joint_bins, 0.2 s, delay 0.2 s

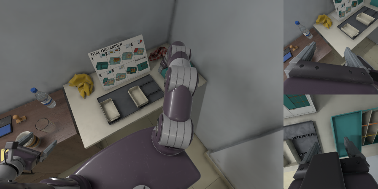R joints 39 61 34 39 9 34 -46, 512 -533 133, 23 -7 -97, -1 -100 7, 85. L joints 54 11 38 129 91 51 -18, 335 271 304, 65 -42 -63, -69 -67 -27, 94. Torso joints 877. Base. Head -30 59. Camera 2 -37 918, 44 -26 -86, -50 -87 0

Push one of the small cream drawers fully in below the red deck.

114 100 152 158 113 95 156 238 128 128 128 128 128 128 128 255 128 128 128 128 128 128
